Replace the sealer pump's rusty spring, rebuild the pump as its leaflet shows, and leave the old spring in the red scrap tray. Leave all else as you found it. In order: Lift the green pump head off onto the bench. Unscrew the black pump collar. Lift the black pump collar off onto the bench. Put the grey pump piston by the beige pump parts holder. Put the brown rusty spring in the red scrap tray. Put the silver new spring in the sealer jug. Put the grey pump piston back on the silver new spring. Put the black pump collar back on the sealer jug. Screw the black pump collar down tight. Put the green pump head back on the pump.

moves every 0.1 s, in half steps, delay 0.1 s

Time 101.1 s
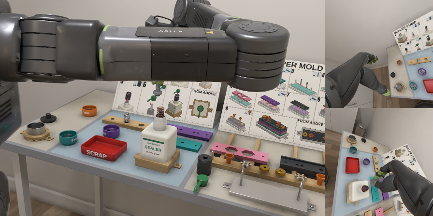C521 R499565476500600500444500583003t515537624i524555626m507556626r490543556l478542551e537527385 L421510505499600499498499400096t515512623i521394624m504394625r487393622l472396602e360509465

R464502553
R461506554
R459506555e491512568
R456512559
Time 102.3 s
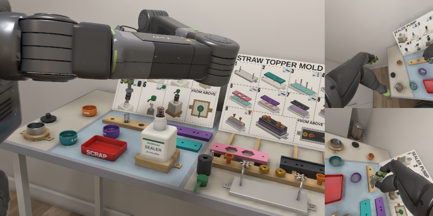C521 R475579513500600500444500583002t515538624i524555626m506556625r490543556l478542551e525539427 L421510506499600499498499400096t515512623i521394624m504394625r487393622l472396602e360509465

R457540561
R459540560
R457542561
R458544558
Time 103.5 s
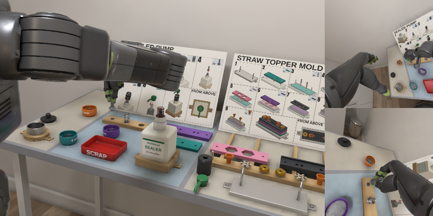C521 R458607538500600500444500583002t514537624i524554625m506556626r490543556l478542551e502552447 L421510505499600499498499400096t515512623i521394624m504394625r487393622l472396602e360509465

R496508497t500509497m500495497
R497498499
hold
hold
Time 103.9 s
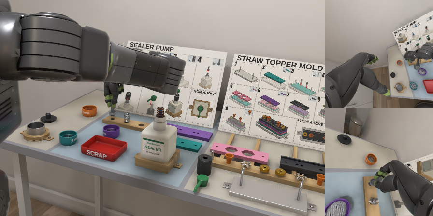C521 R458610538500600500444500583002t514537624i524554626m506556626r490543556l478542551e502553447 L421510505499600499498499400096t515512623i521394624m504394625r487393622l472396602e360509465

hold
hold
R498496496
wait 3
R499498498
R499500498
R499502498
R498504496
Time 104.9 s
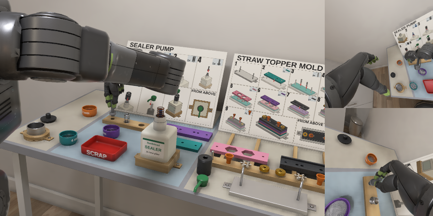C521 R458610538500600500444500583002t514537624i524554626m506556625r490543556l478542551e502553447 L421510505499600499498499400096t515512623i521394624m504394625r487393622l472396602e360509465

R498504496
R497506499
R497504499e497496504
R497504499
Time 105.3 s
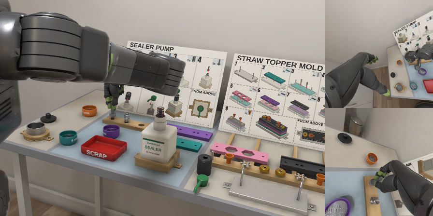C521 R458612538500600500444500583002t514537624i524554626m506556625r490543556l478542551e502553447 L421510505499600499498499400096t515512623i521394624m504394625r487393622l472396602e360509465

R499504498
R499506498
R498504496
R498504496
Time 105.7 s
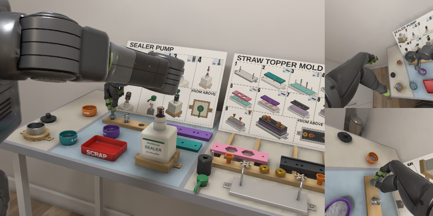C521 R458613538500600500444500583002t514537624i524554626m506556625r490543556l478542551e502553447 L421510505499600499498499400096t515512623i521394624m504394625r487393622l472396602e360509465

R498504496
R499504498
R497504499
R497506499
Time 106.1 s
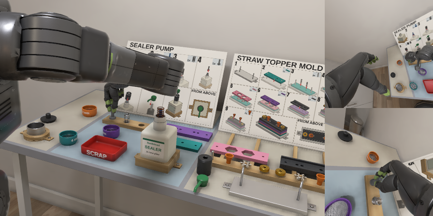C521 R458614538500600500444500583002t514537624i524554625m506556625r490543556l478542551e501554447 L421510505499600499498499400096t515512623i521394624m504394625r487393622l472396602e360509465

R499496498
Rt501511496i499496498
hold
Rm500494497
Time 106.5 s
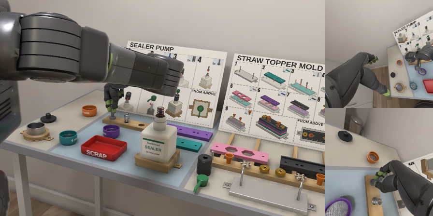C521 R458614538500600500444500583002t515538624i524554625m506556625r490543556l478542551e501554447 L421510506499600499498499400096t515512623i521394624m504394625r487393622l472396602e360509465

Rt500510497
hold
Rt500508498m500494498
R499498498
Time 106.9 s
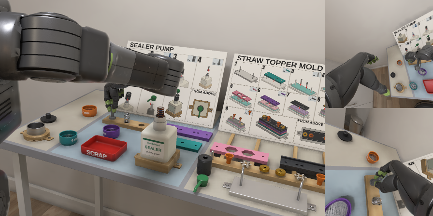C521 R458614538500600500444500583002t515538624i524554625m506556625r490543556l478542551e501554447 L421510505499600499498499400096t515512623i521394624m504394625r487393622l472396602e360509465

R499500498t500506498i499497499m500496498
Rt500502499i500499500m500499499
Rt500500499i500501500m500501500
Rt500499500i500502500m500502500
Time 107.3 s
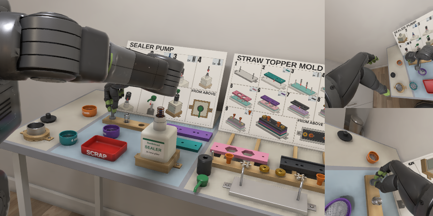C521 R459614538500600500444500583004t515536624i524555625m507556625r490543556l478542551e501554447 L421510505499600499498499400096t515512623i521394624m504394625r487393622l472396602e360509465

Rt500499500i500502500m500502500
Rt500498500i500503500m500503500
Rt500494500i500507500m500507500r500499502l500499501
R496496497t500489500i500512500m500511500r500498504l501498503
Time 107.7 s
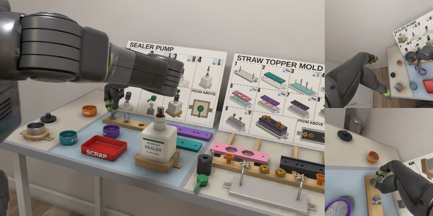C521 R459615538500600500444500583009t515534624i524558625m507559625r490543556l478542551e501554447 L421510506499600499498499400096t515512623i521394624m504394625r487393622l472396602e360509465

Rt500491500r500497505l501498506
Rr500499506
hold
Rr500501503l500500502
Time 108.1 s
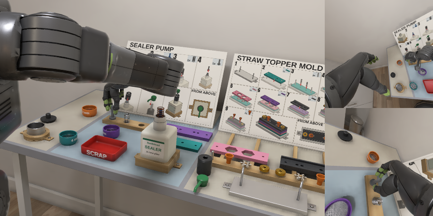C521 R458615538500600500444500583029t514525624i524569625m507569625r490541562l479540557e501554447 L421510505499600499498499400096t515512623i521394624m504394625r487393622l472396602e360509465

Rr500500502l500500502
hold
Rr500499501l500500501
Rr500499501
hold
Rt501499500i500501500m500501500
R499486498
R499468498
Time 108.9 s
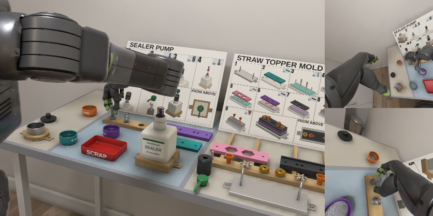C521 R458615538500600500444500583031t515524624i524570625m507570626r490540566l478539559e501554447 L421510505499600499498499400096t515512623i521394624m504394625r487393622l472396602e360509465

R497454499t500499500i499501500m500501500
R496452497
R496464497499500498500i500501500
hold
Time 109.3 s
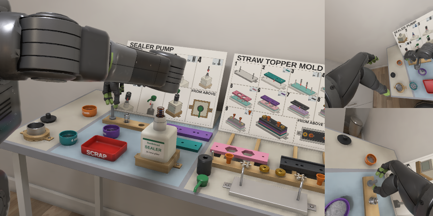C521 R458607538500600500444500583033t515523624i523571625m507571626r490540566l478539559e503550448 L421510505499600499498499400096t515512623i521394624m504394625r487393622l472396602e360509465

R499494498
hold
hold
R503478485500502500500t500499500m500501500
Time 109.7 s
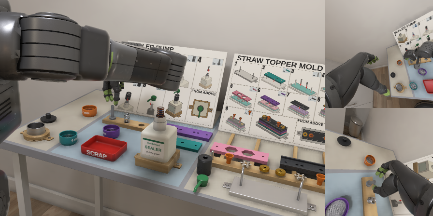C521 R459606538501600500444501583033t515523624i524571625m507571626r490540566l478539559e503550448 L421510506499600499498499400096t515512623i521394624m504394625r487393622l472396602e360509465

R510458472i500501500
R517446464500504500500
R521444458500506500500t500499500i500501500m500501500
R526444450500508500500t500499500i500501500
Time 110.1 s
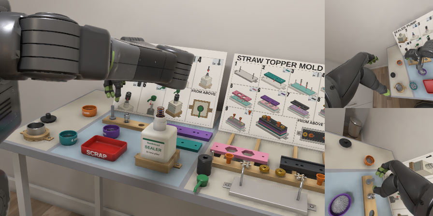C521 R461598533501600500446500584035t515522624i524572625m507572626r490540566l478539559e510546443 L421510505499600499498499400096t515512623i521394624m504394625r487393622l472396602e360509465

R529446444500506500500t500498500i500501500m500501500
R535446438500506500500e553468447
R541444431500508500500i500501500m500501500
R546446424498508501500
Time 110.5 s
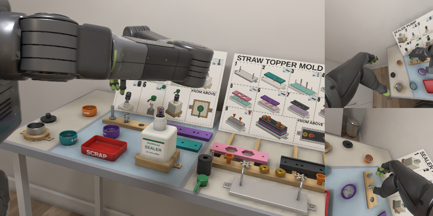C521 R468588522501600501450500587037t515520624i524573625m507573626r490540566l478539559e521541432 L421510505499600499498499400096t515512623i521394624m504394625r487393622l472396602e360509465

R548448420498508501500t500499500i500501500m500501500
R552454418498508501500
R552462418500510500500
R553470416500510500500
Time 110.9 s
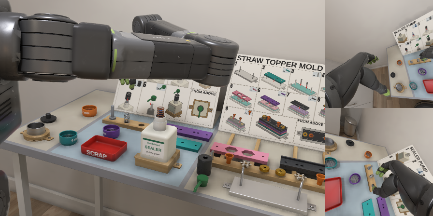C521 R478578506500600501455499589039t515520624i524574625m507574626r490540566l478539559e531536416 L421510505499600499498499400096t515512623i521394624m504394625r487393622l472396602e360509465

R554476413497510499500
R553480416498510501500
R551484417498512501500
R548488420498510501500
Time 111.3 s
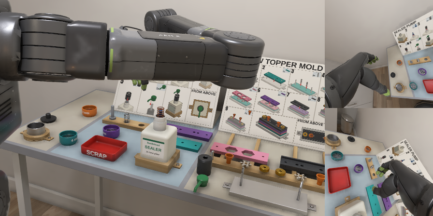C521 R489574490500600501462499593039t515519624i524574625m507574626r490540566l478539559e536530396 L421510505499600499498499400096t515512623i521394624m504394625r487393622l472396602e360509465

R547490426499508498500
R542494433
R535502441500502500500
R527518452498502501500
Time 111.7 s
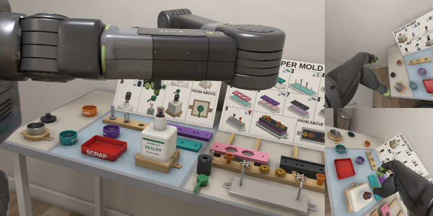C521 R498573475501600501467500594039t515519624i524574625m507574626r490540566l478539559e537524379 L421510505499600499498499400096t515512623i521394624m504394625r487393622l472396602e360509465

R523530463
R513524477
R504510491
hold
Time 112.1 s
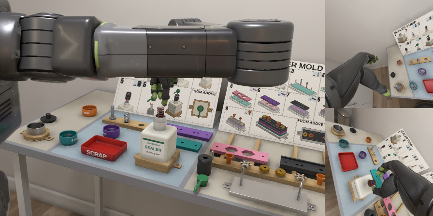C521 R503577469500600500468500595039t515519624i524574625m507574626r490540566l478539559e536522373 L421510505499600499498499400096t515512623i521394624m504394625r487393622l472396602e360509465

hold
hold
hold
R498498501
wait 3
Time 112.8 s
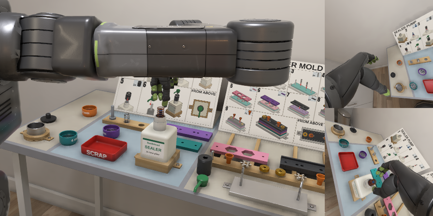C521 R503578469500600500467500595039t515519624i524574625m507574626r490540566l478539559e536522373 L421510505499600499498499400096t515512623i521394624m504394625r487393622l472396602e360509465

R496508500t500501500i500499500m500499500
R496516500t500502500i500498500m500498500
R497522499t500504500m499497499
R497522499t500501500i500498500m500498500
R497524499t500502500i500498500m500498500
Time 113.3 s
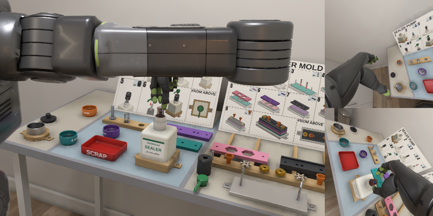C521 R502581469500600500467500595035t515522624i524572625m506572625r490540566l478539559e536522374 L421510505499600499498499400096t515512623i521394624m504394625r487393622l472396602e360509465

R497520499t501507499i499496499m500496499r500501498l501500499
R497512499t500500501i499500500m500501500r500500501l501500501
R497504499t500498500i500501500m500502500r500500501
hold
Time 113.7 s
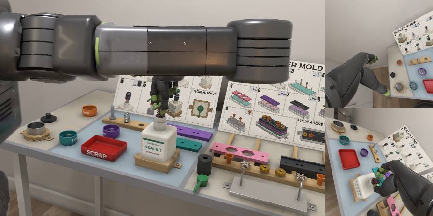C521 R502585469500600500467500595030t515525624i523570625m506570625r490540566l479539559e536522375 L421510505499600499498499400096t515512623i521394624m504394625r487393622l472396602e360509465

hold
hold
Rt500504500i500496500m500495500
hold
Ri500496500m500495500
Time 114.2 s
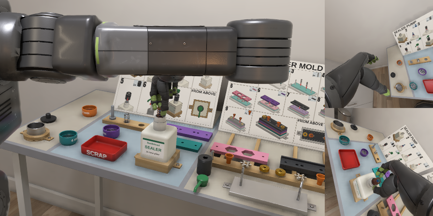C521 R502585469500600500467500595029t515524624i524569625m506569625r490540566l479539560e536522375 L421510505499600499498499400096t515512623i521394624m504394625r487393622l472396602e360509465

Rt500503500i500496500m500495500
Rt500503500i500496500m500495500
Rt500503500i500496500m500495500
Rt500503500i500496500m500495500
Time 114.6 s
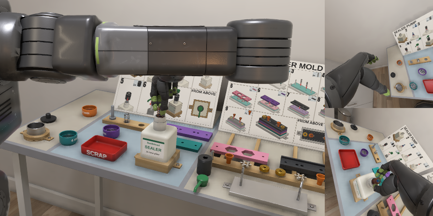C521 R502585469500600500467500595020t515528624i524564625m506563625r490540566l479539560e536522375 L421510505499600499498499400096t515512623i521394624m504394625r487393622l472396602e360509465

Rt500503500i500496500m500495500
Rt500499500i500495500m500500499
Ri500495500m500501499
Rt500501500i500499500m500499500
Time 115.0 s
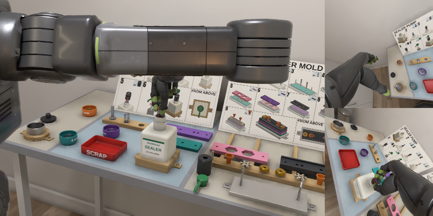C521 R502585469500600500467500595017t515528624i524559626m507561625r490540566l479539560e536522375 L421510505499600499498499400096t515512623i521394624m504394625r487393622l472396602e360509465

Rt500507499m500496500r500500499l500500499
Rt501511498i499498499m500495499r500500497l500500497
Rt500508498
Rt500508498i499496498m499495498r500500497l500500497
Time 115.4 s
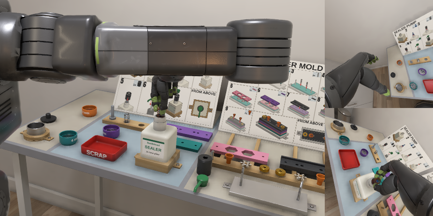C521 R502585469500600500467500595014t516530624i524559626m507560626r490540564l479540558e536522375 L421510505499600499498499400096t515512623i521394624m504394625r487393622l472396602e360509465

Rt500507498r500500497
Rr500500497l500500498
Rt500508498r500500497l500501498
R497496499r500500497l501501498
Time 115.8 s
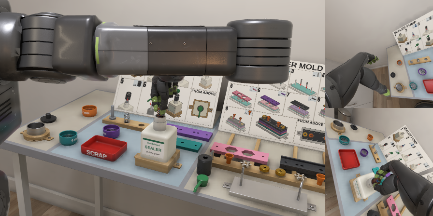C521 R502585469500600500467500595014t515530624i524559625m506559626r490540561l479540555e536522375 L421510505499600499498499400096t515512623i521394624m504394625r487393622l472396602e360509465

R497492499m500495498l500501498
R497488499t500509498r500501498l500501498
R497486499r500501498l500500498
R497486499l500501498
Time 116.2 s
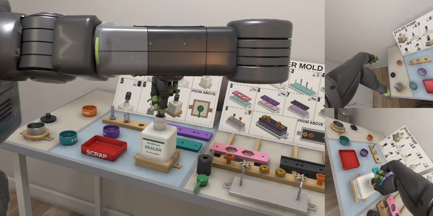C521 R502584469500600500467500595014t515530624i524559625m506559626r490541558l479541552e536522374 L421510505499600499498499400096t515512623i521394624m504394625r487393622l472396602e360509465

R497484499r500501499
R499484498
R499484498t500510497m500494497r499501499e500506496
R497486499i499496499r499501499
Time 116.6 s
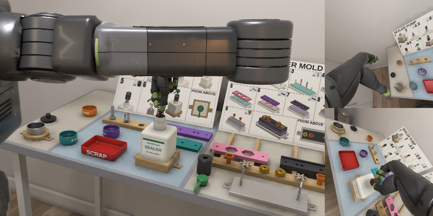C521 R502581469500600500467500595014t515530624i524559625m506559626r490542556l478542551e536522374 L421510505499600499498499400096t515512623i521394624m504394625r487393622l472396602e360509465

R497486499r500501499
R497486499
R498484501
R498486501
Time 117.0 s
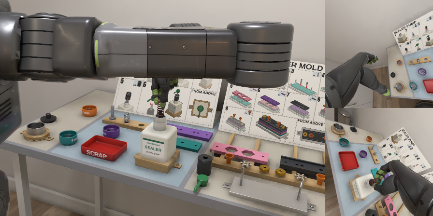C521 R502579469500600500467500595014t515530624i523559625m506559625r490543556l478542551e536523373 L421510505499600499498499400096t515512623i521394624m504394625r487393622l472396602e360509465

R497490499
hold
hold
hold
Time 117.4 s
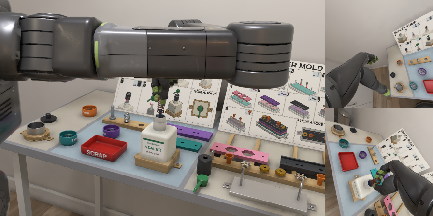C521 R502577469500600500467500595014t515530624i523559625m506559625r490543556l478542551e536523373 L421510505499600499498499400096t515512623i521394624m504394625r487393622l472396602e360509465

R497490499
R497482499
R497476499
R499476498
R499476498
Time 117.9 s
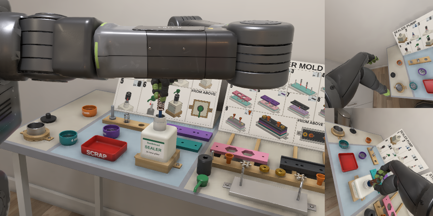C521 R502574469500600500467500595014t515530624i523559625m506559625r490543556l478542551e536523373 L421510505499600499498499400096t515512623i521394624m504394625r487393622l472396602e360509465

R497476499
R497476499
R497478499
R497484499
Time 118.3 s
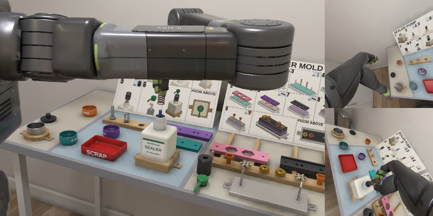C521 R502570469500600500467500595014t515530624i523559625m506559625r490543556l478542551e536523373 L421510505499600499498499400096t515512623i521394624m504394625r487393622l472396602e360509465

R497492499
hold
hold
R480498504
R460498510
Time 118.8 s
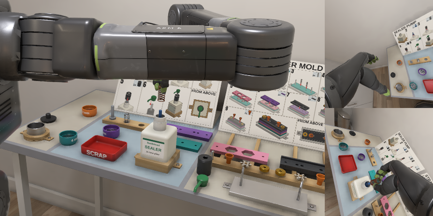C521 R502569469500600500468500595014t515530624i523559625m506559625r490543556l478542551e536523374 L421510505499600499498499400096t515512623i521394624m504394625r487393622l472396602e360509465

R445498515
R441498517
R434502517
R431510516
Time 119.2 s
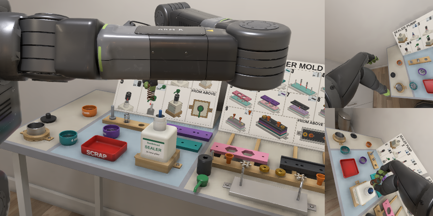C521 R492569472500600500467500595014t515530624i523559625m506559625r490543556l478542551e537525382 L421510505499600499498499400096t515512623i521394624m504394625r487393622l472396602e360509465

R430522517503502501500
R428536518502506499500
R428550518500508500500
R429560515500506500500
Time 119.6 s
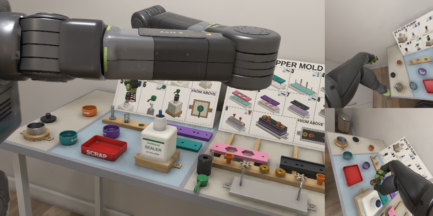C521 R478575476501600500470500595014t515530624i523559625m506559625r490543556l478542551e536530395 L421510505499600499498499400096t515512623i521394624m504394625r487393622l472396602e360509465

R437564513500506500500t499510498
R447564510502506499500
R455568510e487528543
R463570506500502500500
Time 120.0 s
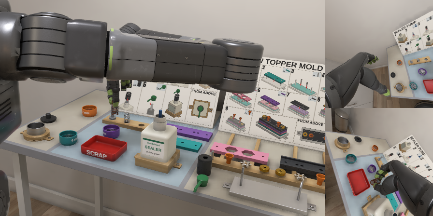C521 R466588479500600500474500597014t515530624i523559625m506559625r490543556l478542551e534537406 L421510506499600499498499400096t515512623i521394624m504394625r487393622l472396602e360509465

R470572507500502500500t500511497
R475572504
R483566502
R491560500m500493497
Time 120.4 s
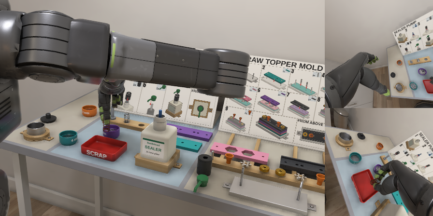C521 R461603481500600500475500597014t515530624i523559625m506559625r490543556l478542551e531544412 L421510506499600499498499400096t515512623i521394624m504394625r487393622l472396602e360509465

R497554499
R499548498
R499528498
hold
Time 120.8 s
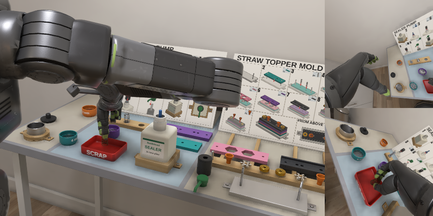C521 R461614481500600500475500597014t515530624i523559625m507559625r490543556l478542551e530548412 L421510505499600499498499400096t515512623i521394624m504394625r487393622l472396602e360509465

hold
R497498499500502500500
hold
hold
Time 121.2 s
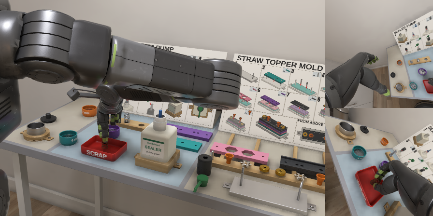C521 R461614481500600500476500597014t515530624i523559625m507559625r490543556l478542551e529548412 L421510505499600499498499400096t515512623i521394624m504394625r487393622l472396602e360509465

hold
R498498496
R498500496
R498504496
R499504498
R499504498
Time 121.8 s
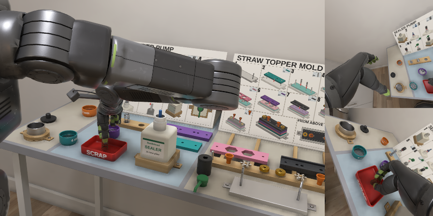C521 R461615481500600500476500597014t515530624i523559625m507559625r490543556l478542551e529549412 L421510505499600499498499400096t515512623i521394624m504394625r487393622l472396602e360509465

R499504498
R498506496
R499506498
R499506498
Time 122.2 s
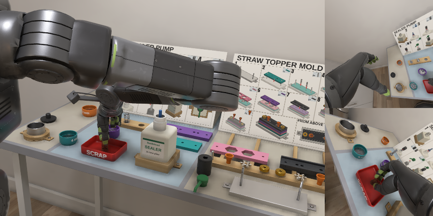C521 R461617481500600500476500597014t515530624i523559625m507559625r490543556l478542551e529549412 L421510505499600499498499400096t515512623i521394624m504394625r487393622l472396602e360509465

R499506498
R499496498
R499496498
hold
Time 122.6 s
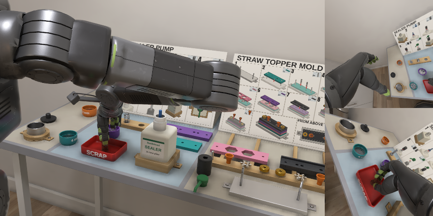C521 R461617481500600500476500597014t515530624i523559625m507559625r490543556l478542551e529549412 L421510505499600499498499400096t515512623i521394624m504394625r487393622l472396602e360509465

hold
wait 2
Rt500507498i500498499m500496498
Rt500501500i500499500m500499500
Rt500499500i500501500m500501500
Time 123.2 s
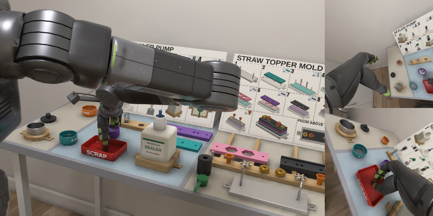C521 R461617481500600500476500597014t515530624i524559625m507560625r490543556l478542551e529549412 L421510505499600499498499400096t515512623i521394624m504394625r487393622l472396602e360509465

Rt500499500i500502500m500501500
Rt500498500i500502500m500502500
Rt500498500i500503500m500503500
Rt500493500i500508500m500509500r500499502l500499502
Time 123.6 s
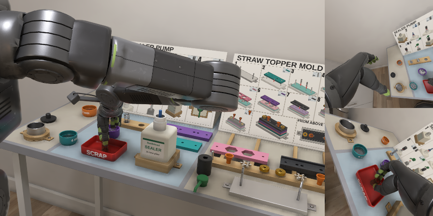C521 R461617481500600500476500597019t515527625i524561625m507562625r490543556l478542551e529549412 L421510505499600499498499400096t515512623i521394624m504394625r487393622l472396602e360509465

Rt500491500i500512500m500512500r500499503l500499503
Rt500494500i500510500r500498507l501498506
Rl500499504
Rl500500503
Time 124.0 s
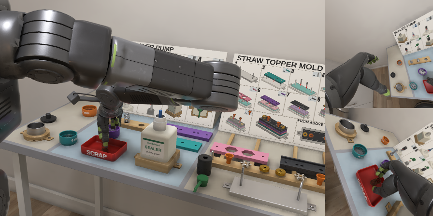C521 R461617481500600500476500597038t515520625i524573625m507574625r490540561l479540555e529549412 L421510505499600499498499400096t515512623i521394624m504394625r487393622l472396602e360509465

Rr500500503l500500502
Rr500500503l501499503
hold
hold
